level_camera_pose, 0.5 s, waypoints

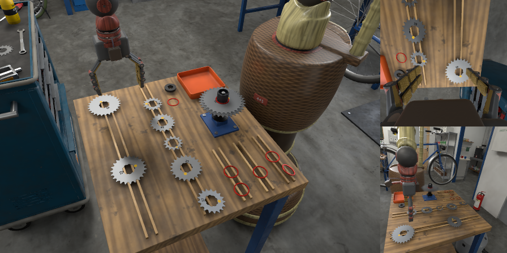R -209 574 737, 2 100 0, -92 2 -40, 120. Base. Camera 668, 2 71 70, 100 -3 0
R448644434502600500408502460120 B500500500

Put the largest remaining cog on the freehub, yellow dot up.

R431657437501600500408500460120
